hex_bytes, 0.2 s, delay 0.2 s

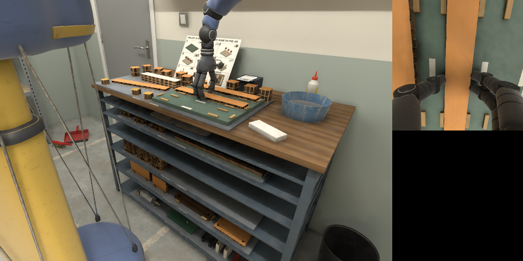R 50 334 1030, 0 100 0, -63 0 -78, 50, tips 0 -36 176, 15 36 177, -15 36 177. Base. Camera 1267, 0 46 89, 100 -1 0

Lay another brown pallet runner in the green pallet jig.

7FF802805800800800A0C8007B280880084D80980084D80A800800800
